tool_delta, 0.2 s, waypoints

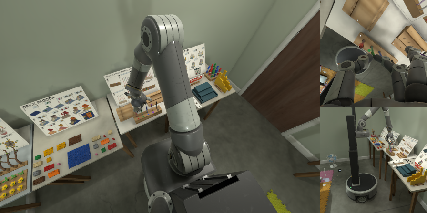R -151 812 498, -1 100 10, 47 -8 88, 1, tips 0 -13 175, 30 94 176, 0 11 177, -30 96 176. Base. Head -20 58. Camera 1767, 0 85 53, 100 0 0

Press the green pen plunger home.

R500500500500500500499t500505498i500500500m500492497r500500500
